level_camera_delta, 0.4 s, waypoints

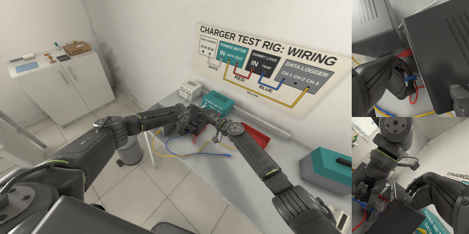R 126 534 490, -40 74 53, -45 -67 59, 12, tips 13 29 103, 20 53 105, 5 53 105, -8 34 55, -18 33 50. L 78 628 467, 66 75 -9, 66 -63 -40, 1, tips 11 -28 90, 16 -46 92, 5 -38 53, -9 -36 47, -18 -35 43. Base. Head 18 47. Camera 660, 0 73 68, 100 0 0

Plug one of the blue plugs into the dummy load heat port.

R499513500499500500534t500466501i500500500m500500500l500500500 L510499510498497502499t507477485i505521483m500500499r500499499l500500500 B500500500
